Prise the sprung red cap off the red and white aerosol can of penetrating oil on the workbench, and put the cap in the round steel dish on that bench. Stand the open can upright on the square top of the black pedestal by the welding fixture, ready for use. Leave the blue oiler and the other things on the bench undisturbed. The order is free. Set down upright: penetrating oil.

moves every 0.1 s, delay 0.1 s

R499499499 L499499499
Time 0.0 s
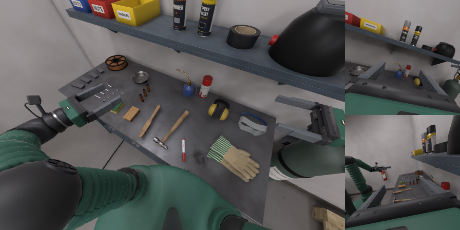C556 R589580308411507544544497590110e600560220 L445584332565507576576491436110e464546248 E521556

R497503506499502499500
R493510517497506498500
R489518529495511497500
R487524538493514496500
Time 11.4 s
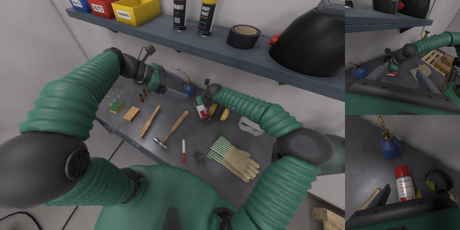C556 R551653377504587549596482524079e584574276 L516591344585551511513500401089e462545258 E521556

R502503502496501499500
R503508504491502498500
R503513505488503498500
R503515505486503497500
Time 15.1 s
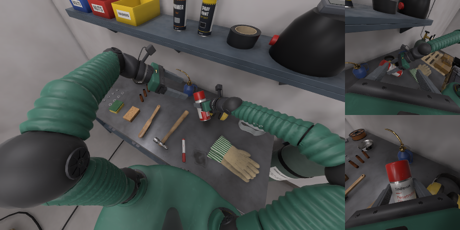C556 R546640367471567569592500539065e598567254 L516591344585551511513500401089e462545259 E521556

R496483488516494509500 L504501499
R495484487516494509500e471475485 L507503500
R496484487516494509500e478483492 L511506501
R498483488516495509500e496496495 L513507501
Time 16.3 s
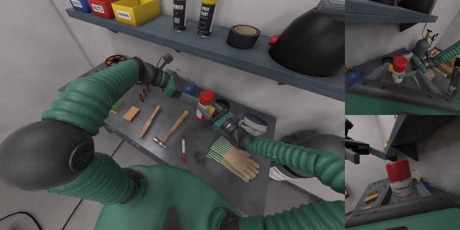C556 R544623352440496580580500560065e604569247 L530599346585552511513500401089e462545263 E521556

R499495496503499502500 L502500499
hold
hold
hold
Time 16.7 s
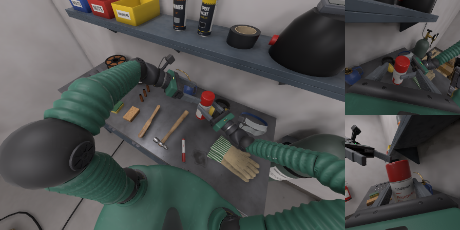C556 R544622351440493580580500560065e606570247 L531600346585552511513500401089e462545263 E521556

hold
hold
R498497499 L498498499
R497497499
R497498499 L498499499
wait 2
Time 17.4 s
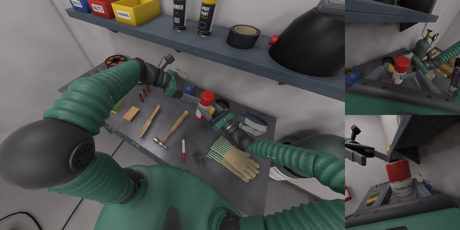C556 R544622351440493580580500560065e606570247 L531600346585552511513500401089e462545263 E521556

L499498499
L504501499
L512506500
L520511502
L525514503
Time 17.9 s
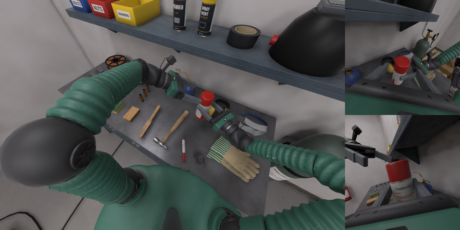C556 R544622351440493580580500560065e606570247 L535602347585552511513500401089e463546266 E521556

L527515502
L526514501
L521511501
L516508501
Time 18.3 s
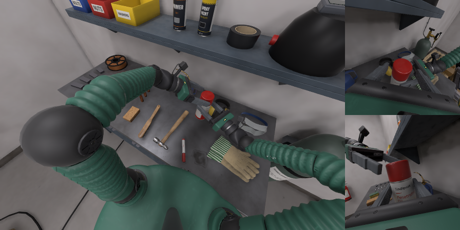C556 R544622351440494580580500560065e605570247 L546609348585552510513499401089e464547272 E521556

L509505500
L503501499
hold
L499498499
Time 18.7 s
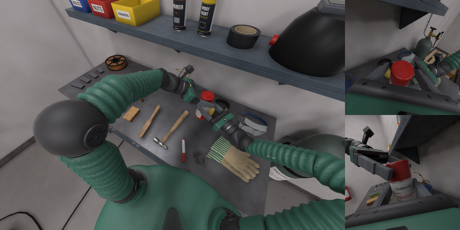C556 R544622351440493580580500560065e605570247 L550611349585552511513500401089e464547273 E521556

L499498499500500500460
L499498499500500500460
L499499499500500500460
L499499499500500500460
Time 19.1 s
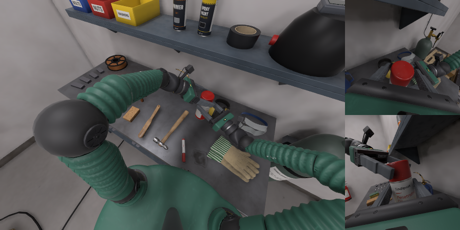C556 R543622351440493580580500560065e605570247 L549611349585552511513500401066e464547273 E521556

L499499498500500500490
L499498498500500500490
L499498498500500500490
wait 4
L499498499498501501500
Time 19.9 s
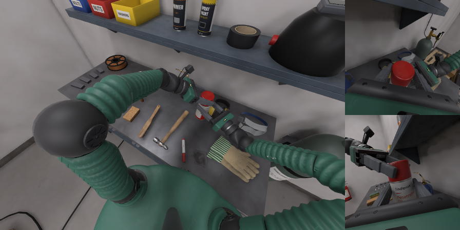C556 R544622351440493580580500560065e606570247 L550611349585552511513500401065e464547273 E521556

L499497500495501502500
L499496500492500502500
L499494501492500503500
L500484500495500502500
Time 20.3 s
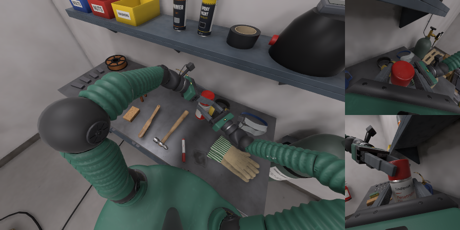C556 R544622351440494580580500560065e605570247 L550610349584554507513494401065e464547275 E521556

L498475500498499501500
L491473502501496500500
L483476507502493499500
L472486515503488499500
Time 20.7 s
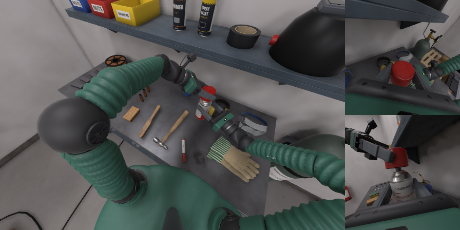C556 R543622351440493580580500560065e605570247 L547601350582556508517490402065e464547272 E521556

L463497521504484499500
L458503523504482499500
L456505523504482500500
L454506525504482500500
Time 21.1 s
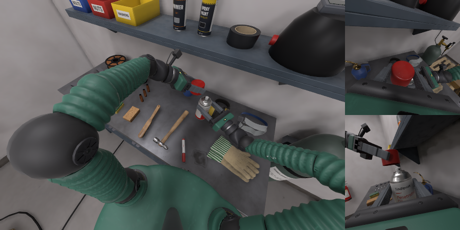C556 R544622351440493580580500560065e606570247 L534600358580554527536494407065e463546265 E521556

L452508527504482500500
L451510528503482501500
L451512529502483501500
L453514530502485500500
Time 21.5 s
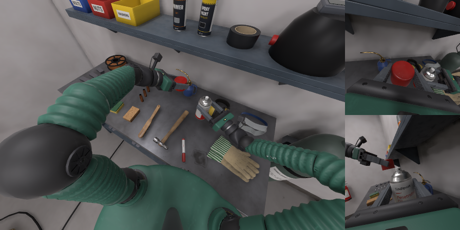C556 R544622351440493580580500560065e606570247 L512604371568552552561499421065e462545261 E521556

L454516530501486500500
L454517530500486500500
L454517530500486500500
L455517529501487500500
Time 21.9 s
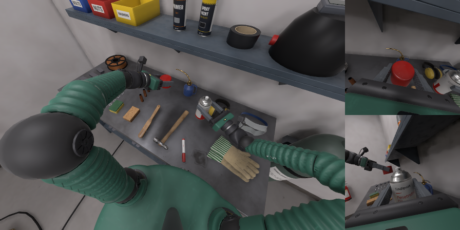C556 R544622351440494580580500560065e606570247 L492612384556552565576499435065e459546269 E521556

L454517529501487501500
L455517529500487501500e488506524
L454517530500487500500
L454517529501487500500
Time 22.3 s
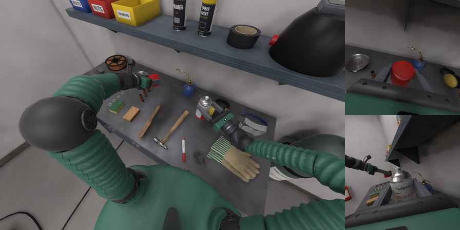C556 R544622351440494580580500560065e606570247 L475619396544552573586500448065e456548277 E521556

L455517529501487500500
L455516529501486500500
L455516529501486500500
L457517531501486500500
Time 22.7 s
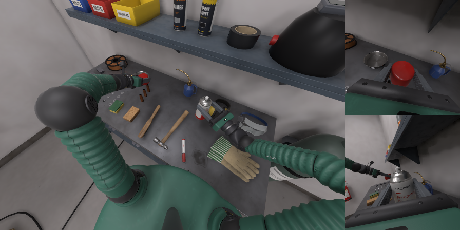C556 R544622351440494580580500560065e606570247 L455628408530552580594500466065e451552288 E521556

L460518534501486500500
L466520538501485500500
L473521540501484501500
L481519538501484501500
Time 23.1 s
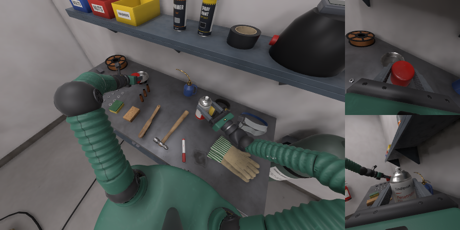C556 R544622351440494580580500560065e606570247 L436638425510552585599499488065e446563304 E521556

L488515533501486500500
L494510524501489500500
L499505516501493501500
L501500509
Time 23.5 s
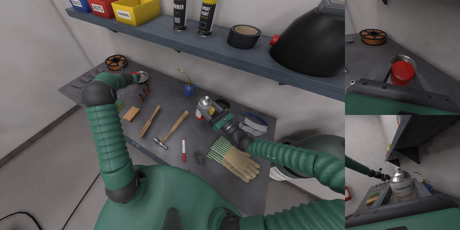C556 R544622351440494580580500560065e606570246 L431646437495552585600500506065e451571314 E521556

L502497503501499500500
hold
hold
L501498498500500500500
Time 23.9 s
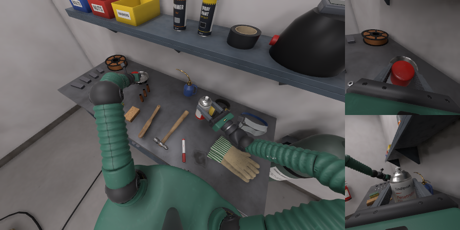C556 R544622351440494580580500560065e606570246 L431646439493551586600500508065e452572315 E521556

hold
L500500506
L500503518
L500508531
L501510541
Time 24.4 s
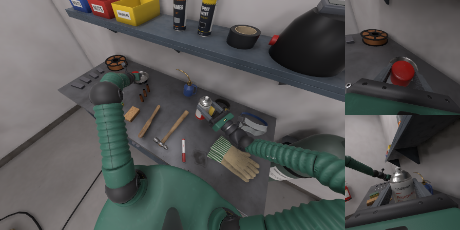C556 R544622351440494580580500560065e606570247 L431647443493552585600500508065e449575317 E521556

L498511541
L494514533
L495520522
L499524511
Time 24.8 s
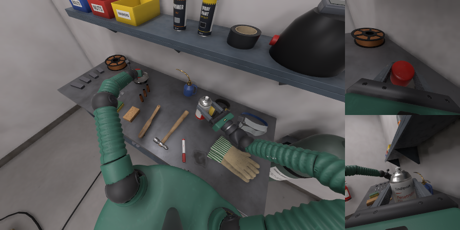C556 R544622351440494580580500560065e606570246 L431654459493552585600500508065e436596325 E521556

R501498498501500501500 L501523504
L502519501
L501512499
L501505498
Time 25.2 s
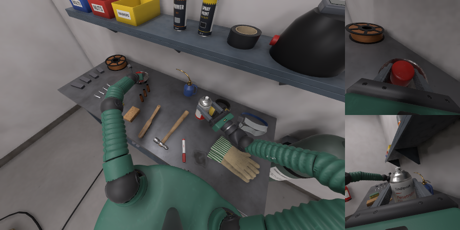C556 R544622351440493580580500560065e606570246 L430665463493552585600500508065e437607329 E521556

L501500497500500500517
hold
hold
hold
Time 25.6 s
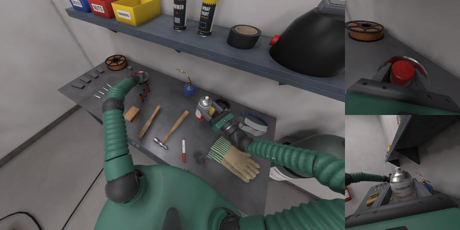C556 R544622351440493580580500560065e606570247 L430666463493551585600500508082e437607329 E521556

hold
L501497498
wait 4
L501497498
L502497497
hold
hold
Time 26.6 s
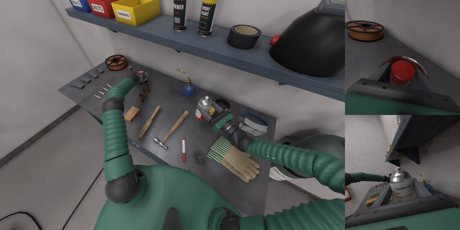C556 R544622351440493580580500560065e606570246 L431666462493552585600500508082e437607329 E521556

hold
L502488491
L503478482
L503470474
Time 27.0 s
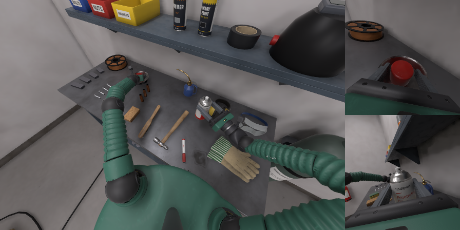C556 R544622351440493580580500560065e606570246 L431665461493552585600500508082e438604328 E521556

L504468469
L504468464
L503470460e526455476
L503471456
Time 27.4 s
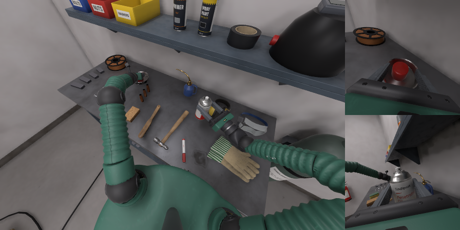C556 R544622351440493580580500560065e606570246 L432651448493551586600500508082e451577319 E521556

L504473453
L506474452499501500500
L509475452499502500500
L515477453499505501500
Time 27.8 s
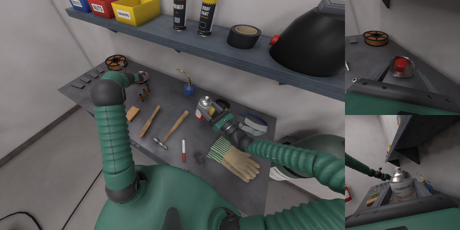C556 R544622351440493580580500560065e606570247 L433640431494551586600500508082e457565308 E521556

L522479455498509501500
L530481458498513500500
L535483461498516500500
L538486465498518501500
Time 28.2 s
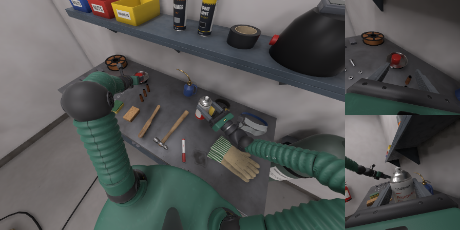C556 R544622351440493580580500560065e606570247 L444630411505552586600500493082e457551287 E521556

L539487467498519501500
L540488468498519500500
L539488468498520500500
L539488468498520501500
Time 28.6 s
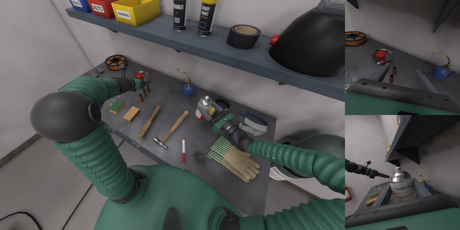C556 R544622351440493580580500560065e606570247 L458625399524553581596501471082e457548278 E521556

L538488468498519501500
L539487468498519500500
L538487468498519500500
L535488470498518501500
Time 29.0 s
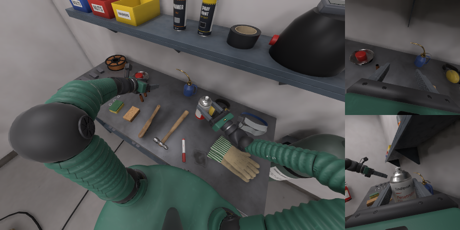C556 R544622351440493580580500560065e606570247 L476620385546555569583501444082e459546268 E521556

L531489473498516501500
L525491478498513500500
L518493483499510500500
L510496490
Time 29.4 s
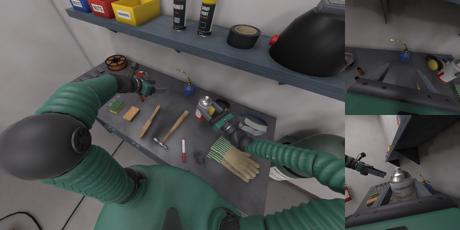C556 R544622351440493580580500560065e606570247 L488616375559557557570500428082e460545265 E521556

hold
hold
hold
hold
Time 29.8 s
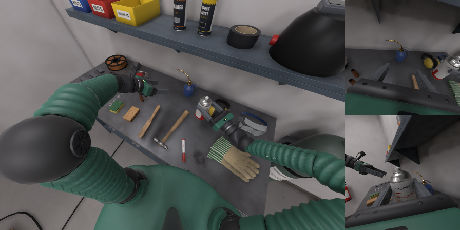C556 R544622351440493580580500560065e606570247 L490616374560557555568500426082e460545264 E521556

hold
L499498500
L498499500
hold
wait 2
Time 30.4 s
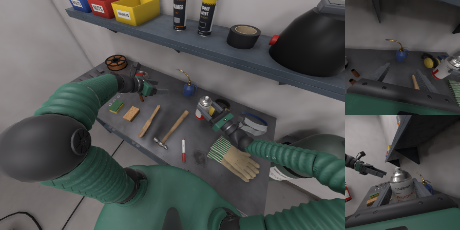C556 R544622351440493580580500560065e606570247 L489616374560557555568500426082e460546265 E521556

E494500
E478498
E453496
E424494
E397493
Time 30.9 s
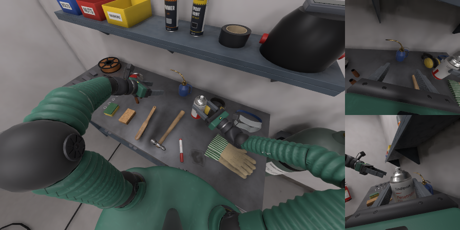C556 R529622355431493572572500569065e604570259 L473616371553557562576500435082e456546259 E514555

E373491
E354489
E341488
E334488
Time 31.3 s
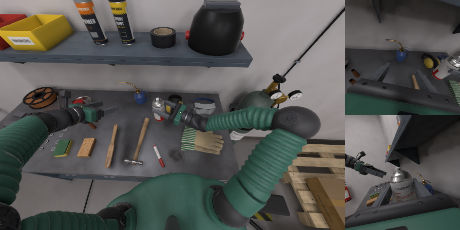C553 R461623349403493524524500597065e575571307 L405617332512557581599500485082e450546229 E481553

E335488
E342489
E357490
E377491
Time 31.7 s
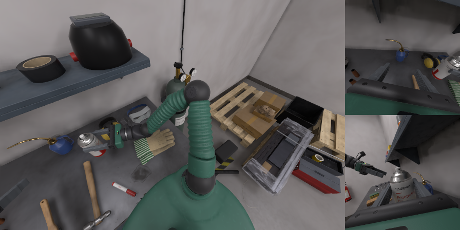C550 R396624291411493454454500589065e509572335 L364618241456557569584500554082e467547193 E440550

E402492
E431495
E461497
hold
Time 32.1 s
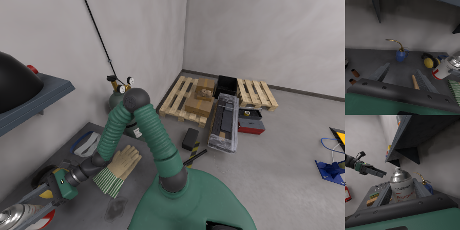C549 R382624241438493422422500563065e467572327 L373618183432557545555500584082e486548181 E416548

hold
hold
hold
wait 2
B499500500
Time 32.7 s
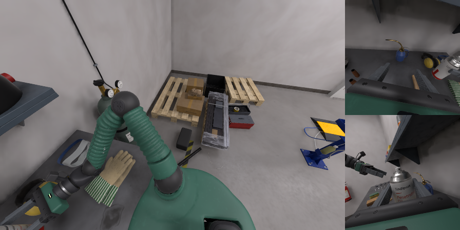C548 R381624237441493420420500560065e464573326 L375618178430557542552500586082e488548180 E414548

B491500500
B478500500
B465500500
B454500500
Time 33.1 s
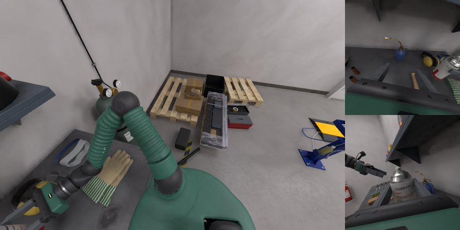C548 R382625237441493420420501559065e466572326 L376619178430558542552500586082e490548180 E414548

B446500500
B442500500
B442500500
R500498500 B445500500
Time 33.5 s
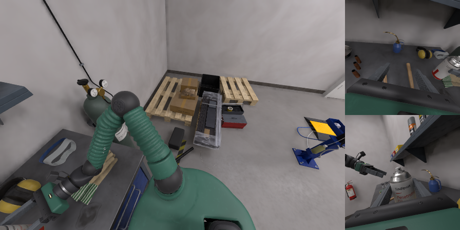C548 R382624237441493420420500560065e464572326 L375618178430557542552500586082e488548180 E414548

B452500500
B463500500
B476500500
hold
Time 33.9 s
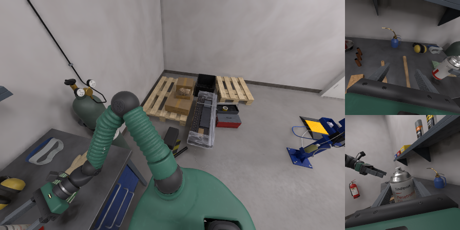C548 R381624237440493420420500560065e462573326 L374618178430557542552500586082e486548180 E414548

B497498496
B496495489
B493491482
B490488474
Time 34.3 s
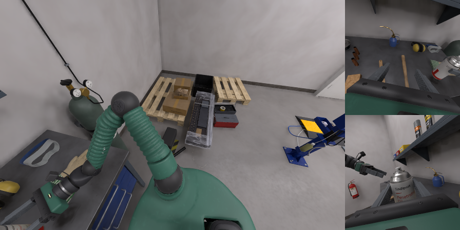C548 R382624237441493420420500560065e465573327 L375619179430558543552500586082e489548182 E414548

B487484466
B484481459
B481479452
B477476446
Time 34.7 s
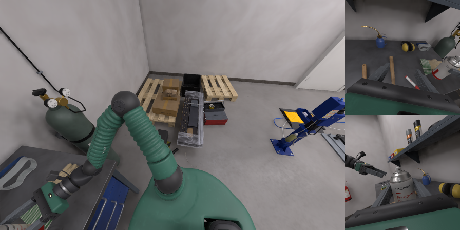C548 R382624237440493420420500560065e465572327 L375619179430558542552500586082e489548181 E414548

B475473441
B473471435
B471470430
B469468427
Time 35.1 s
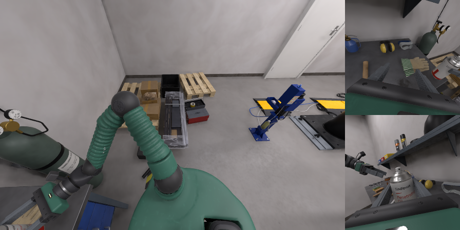C548 R382624237441493420420500560065e465572326 L375619179430558542552500586082e489548181 E414548

B468466424
B467465421
B466465419
B465465419
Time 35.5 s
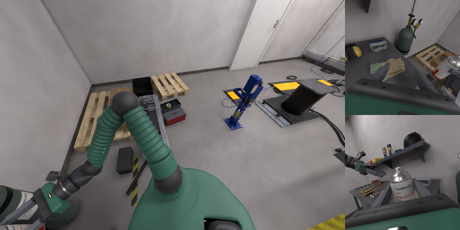C548 R382624237441493420420500560065e460572322 L375618178430558542552500586082e488548177 E414548

B465464419
B465464419
B466465420
B467467422
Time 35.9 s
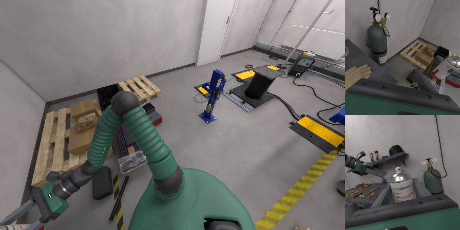C548 R382624236441493420420500560065e464572325 L375618178430558542552500586082e488548180 E414548

B469468425
B470469429
B472470433
B474472437
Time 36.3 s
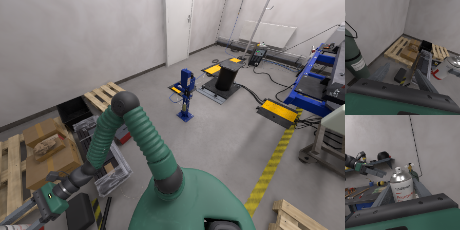C548 R382624236441493420420500560065e460572322 L375618178430558542552500586082e488548177 E414548

B476475443
B479477450
B482480456
B485483462
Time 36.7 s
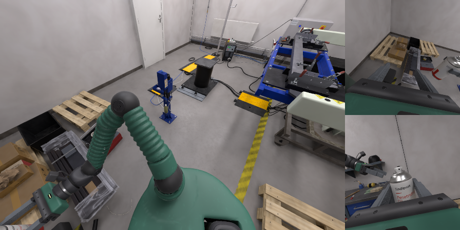C548 R381624236441493420420500560065e464572325 L375618178430558542552500586082e488548179 E414548

B488487470
B491490478
B494493485
B497496493
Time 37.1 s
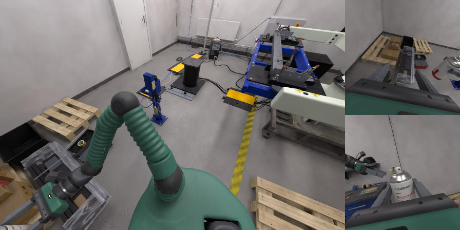C548 R381624236441493420420500560065e463572325 L375618178430558542552500586082e487548179 E414548

hold
hold
hold
hold
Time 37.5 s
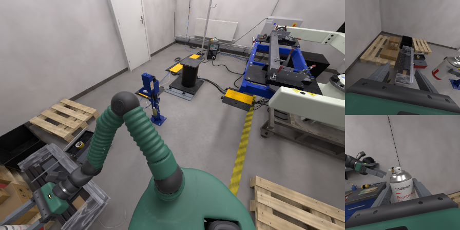C548 R381624237441493420420500560065e464572326 L375618178430558542552500586082e488548180 E414548

hold
hold
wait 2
E510500
E533499
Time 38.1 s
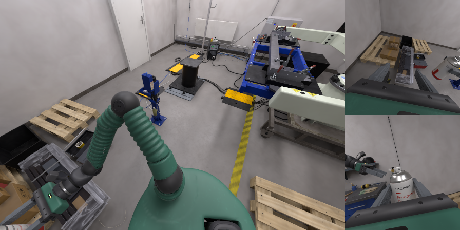C548 R381624237440493420420500560065e464572326 L375618179430557542552500586082e488548180 E414548

E565497
E597495
E623494
E639494
